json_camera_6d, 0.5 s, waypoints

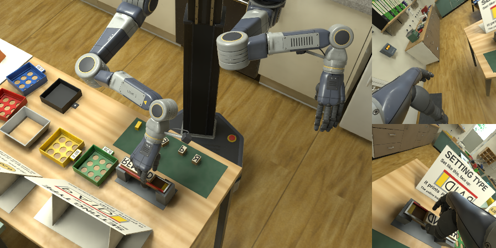R -118 163 1495, -1 59 81, -54 68 -50, 24, tips 16 20 124, 15 74 126, 7 44 69, -10 41 60, -21 39 54. L 402 -37 1405, -1 59 81, 13 -80 58, 96, tips 15 12 123, 21 -106 124, 4 -106 125, -13 -107 122, -28 -104 102. Base. Camera 1408, 1 -59 -81
{"right": {"position": [-0.118, 0.163, 1.495], "rotation": [0.842, 0.440, -0.311, -0.539, 0.675, -0.504], "gripper": 0.024, "thumb": [0.016, 0.020, 0.124], "index": [0.015, 0.074, 0.126], "middle": [0.007, 0.044, 0.069], "ring": [-0.010, 0.041, 0.060], "little": [-0.021, 0.039, 0.054]}, "left": {"position": [0.402, -0.037, 1.405], "rotation": [-0.991, -0.111, 0.070, 0.130, -0.802, 0.584], "gripper": 0.096, "thumb": [0.015, 0.012, 0.123], "index": [0.021, -0.106, 0.124], "middle": [0.004, -0.106, 0.125], "ring": [-0.013, -0.107, 0.122], "little": [-0.028, -0.104, 0.102]}, "base": [0.000, 0.000, 0.000]}

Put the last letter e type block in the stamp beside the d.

{"right": {"position": [-0.115, 0.140, 1.495], "rotation": [0.953, 0.251, -0.169, -0.302, 0.767, -0.566], "gripper": 0.025, "thumb": [0.016, 0.020, 0.124], "index": [0.015, 0.074, 0.126], "middle": [0.007, 0.044, 0.074], "ring": [-0.010, 0.040, 0.066], "little": [-0.021, 0.039, 0.058]}, "left": {"position": [0.402, -0.037, 1.405], "rotation": [-0.991, -0.110, 0.070, 0.130, -0.801, 0.584], "gripper": 0.096, "thumb": [0.015, 0.012, 0.123], "index": [0.021, -0.106, 0.124], "middle": [0.004, -0.106, 0.125], "ring": [-0.013, -0.107, 0.122], "little": [-0.028, -0.104, 0.102]}, "base": [0.000, 0.000, 0.000]}
